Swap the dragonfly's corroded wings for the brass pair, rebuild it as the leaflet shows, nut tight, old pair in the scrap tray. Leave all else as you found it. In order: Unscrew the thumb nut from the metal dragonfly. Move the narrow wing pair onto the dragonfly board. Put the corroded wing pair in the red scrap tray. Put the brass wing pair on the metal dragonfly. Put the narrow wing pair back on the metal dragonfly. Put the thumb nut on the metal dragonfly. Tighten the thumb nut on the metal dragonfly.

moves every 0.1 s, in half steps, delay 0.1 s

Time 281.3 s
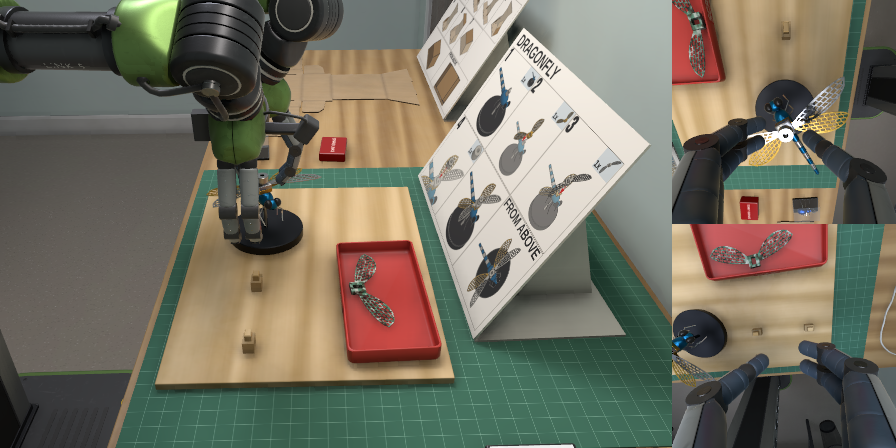C533 R473594399500600500503500400032t500475645i512524647m488524647e388531394 L473603445500600500400500501040t500529645i512472646m488472646e420511479

L495498504498388499500
L495498504497388501500
L496498502497390501500
L498498503498392499500
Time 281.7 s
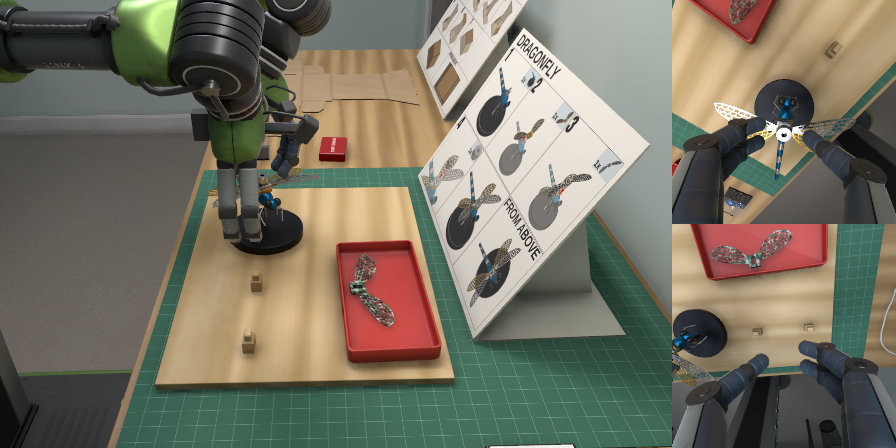C533 R473594399500600500503500400032t500475645i512524647m488524647e388531394 L473603446500600500420500440040t500529645i512472646m488472646e412518487

L498498503500394500500
L496498502500396500500
L496498502498398499500
L497500501498402499500
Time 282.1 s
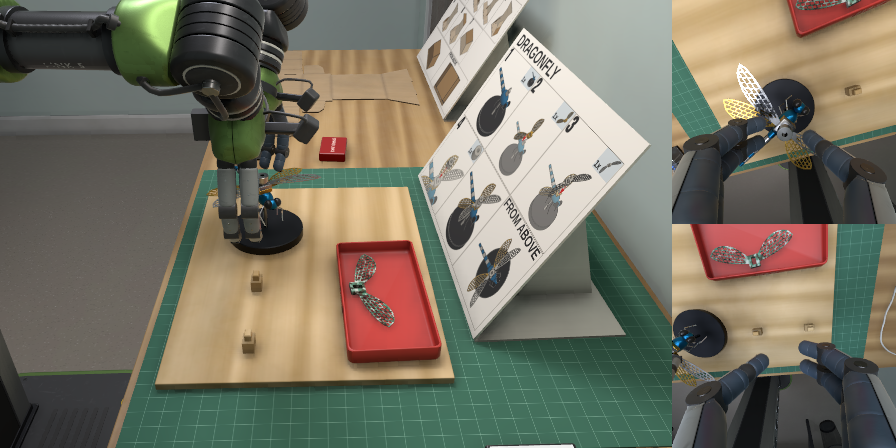C533 R473594399500600500503500400032t500475645i512524647m488524647e389531394 L473603446499600501470500405040t500529645i512472646m488472646e402525493

L497500501498404499500
L497500501498408499500
L497498501499410497500
L497498501501414498500
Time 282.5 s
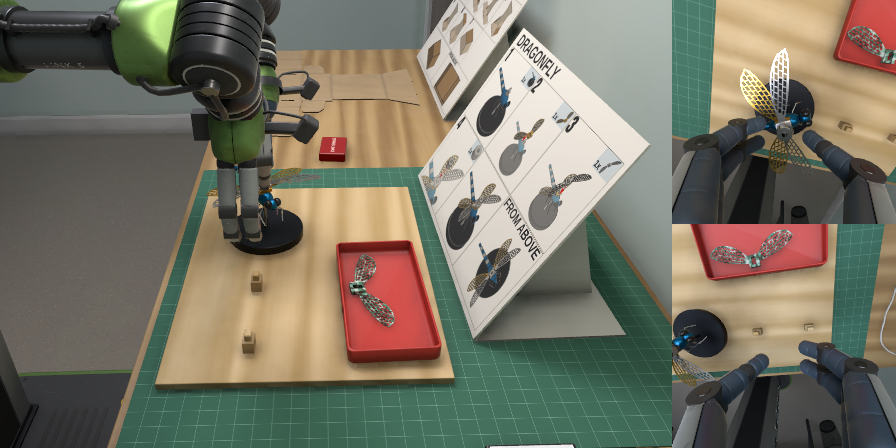C533 R473594399500600500503500400032t500475645i512524647m488524647e389531394 L473603446499600500525500403040t500529645i512472646m488472646e392529496

L498498499501418498500
L497498498500422500500
L499498497498438499500
L498498499498462499500
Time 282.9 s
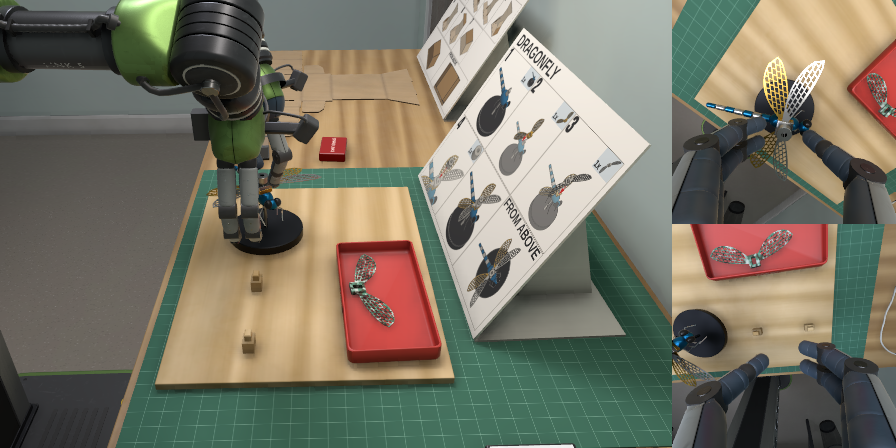C533 R473594399500600500503500400032t500475645i512524647m488524647e389531394 L473603446499600500567501425040t500529645i512472646m488472646e386530497

hold
hold
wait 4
L497500501
hold
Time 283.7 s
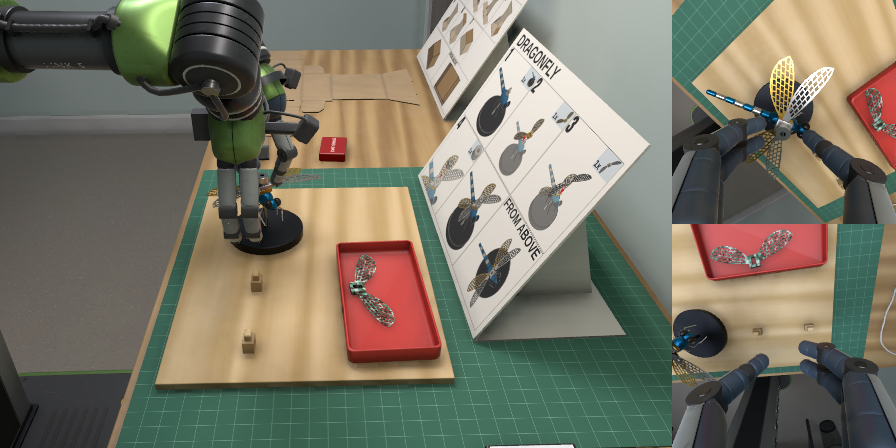C533 R473594399500600500503500400032t500475645i512524647m488524647e389531394 L473603446500600500575500433040t500529645i512472646m488472646e385530497

hold
L497502501t500496500i500504500m500505500
L498504499
L498506499t500496500
L498504499t500496500i500504500m500504500
Lt500496500i500504500m500504500
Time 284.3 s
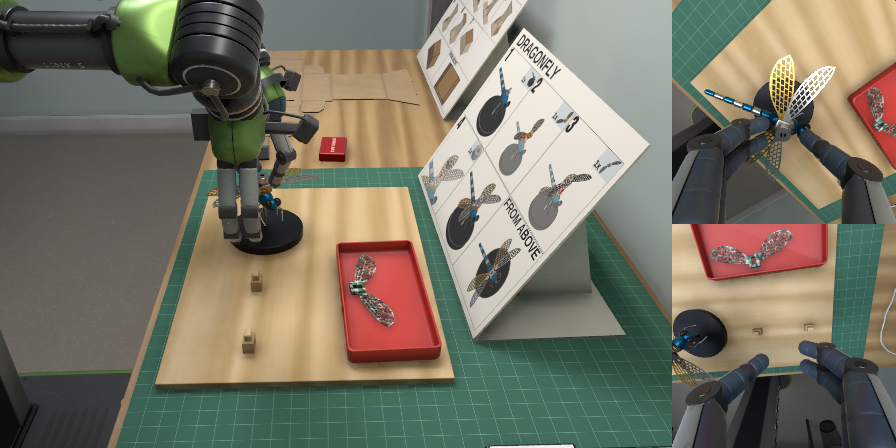C533 R473594399500600500503500400032t500475645i512524647m488524647e389531394 L473604446500600500575500433032t500525645i512476646m488476646e385530497

Lt500496500m500504500
hold
Lt500489497i500508498m500508498
Lt500498500i500501500m500502500
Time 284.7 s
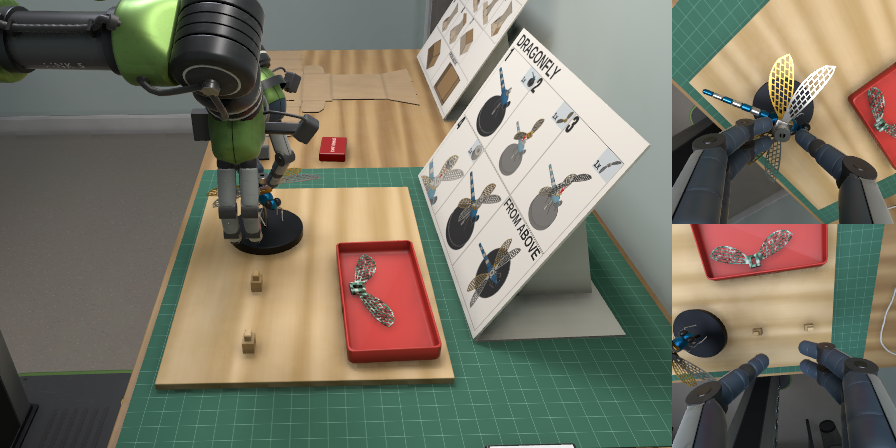C533 R473594399500600500503500400032t500475645i512524647m488524647e389531394 L473604445500600500575500433023t500520645i512480646m488481646e385530497

Lt500492497i500506498m500507498
L499500502t500504501i500502501m500502501
L500500500m500503501
Lt500504502i500501502m500502502
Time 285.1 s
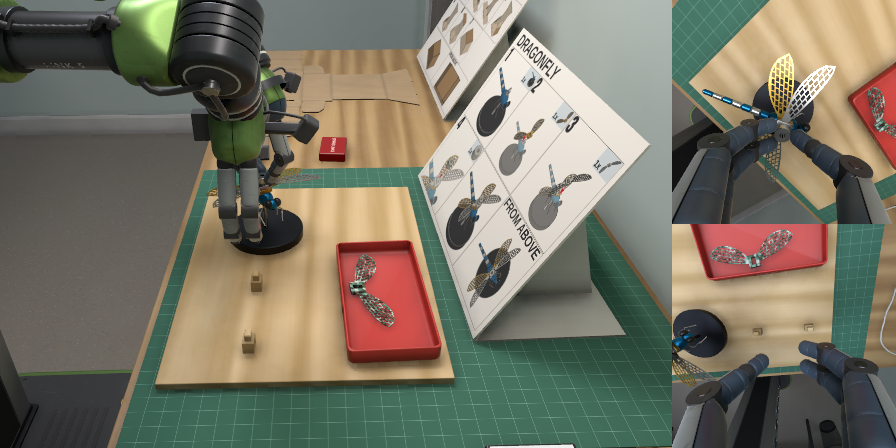C533 R473594399500600500503500400032t500475645i512524647m488524647e389531394 L473604445500600500575500433014t500516644i512485645m488486646e385530497

Lt500503501i500503501m500504501
Li500504500m500504500
Li500505500m500501499
Lt500493498i500505498m500506497
Lt500483494i500512495m500513494
Lt500475488i500519490m500521490
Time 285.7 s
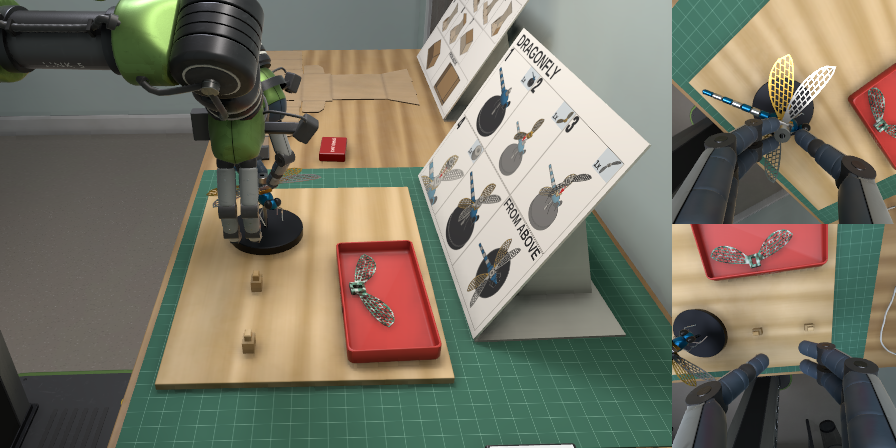C533 R473594399500600500503500400032t500475645i512524647m488524647e389531394 L473604446500600500575500433015t500519645i512487647m488488647e385530497

Lt500477487i500520489m500521489
Lt500477488i500521490m500521490
hold
L499496502501506498500t500479489
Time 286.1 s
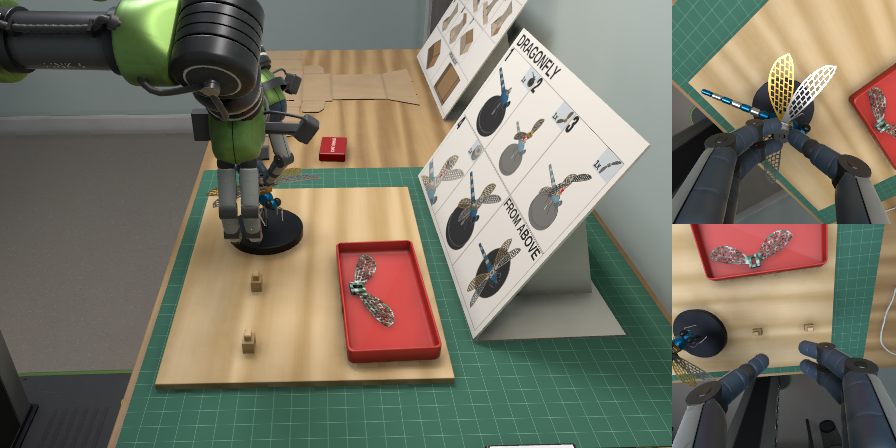C533 R473594399500600500503500400032t500475645i512524647m488524647e389531394 L473605445500600500575500433005t500513643i512489646m488492645e385530497

L497496501501516498500
L497496501500528500500
L498496499498536499500
L499496502498538499500
